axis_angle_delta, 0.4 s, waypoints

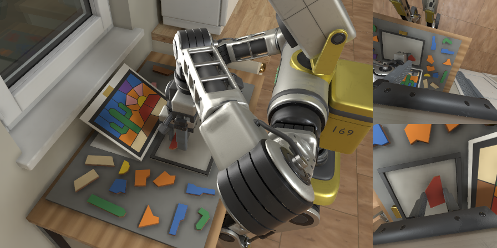R 362 56 62, 1 1 -100, 100 4 1, 40. L 269 211 330, 0 0 -100, 0 100 0, 110. Base. Camera 132 637 839, 22 -63 -75, -94 -33 0

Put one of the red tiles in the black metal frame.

right position: 0.5 2.6 -0.9; rotation: 0.00 0.00 -1.00 2.5; gripper: 3.7
left position: 0.0 0.0 0.0
base: 0.0 0.0 0.0
